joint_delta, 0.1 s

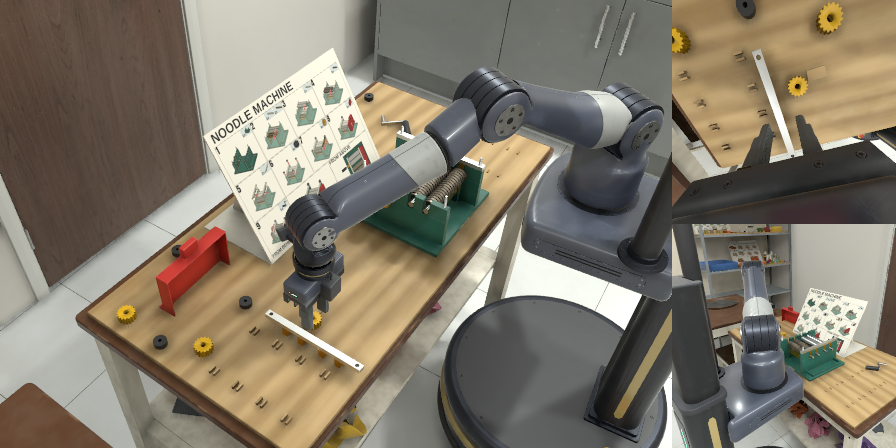R joints -57 73 33 0 75 63, 413 552 853, 0 -1 -100, -10 -99 1, 35. Torso joints 505. Base. Camera 16 1198 1791, 35 -63 -69, -87 -49 1

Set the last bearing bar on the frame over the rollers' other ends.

R495529461501507504500
